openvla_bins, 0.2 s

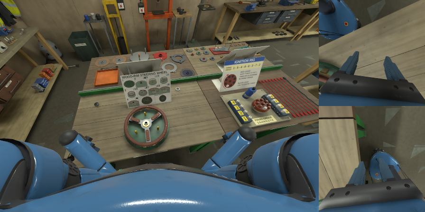R 437 264 722, 0 56 83, 35 78 -52, 40. L -444 279 708, 0 55 83, -93 -32 21, 71. Base. Camera 848, 0 -55 -83

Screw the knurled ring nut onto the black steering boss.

128 128 128 128 128 128 110 128 128 128 128 128 128 191 138 99 153
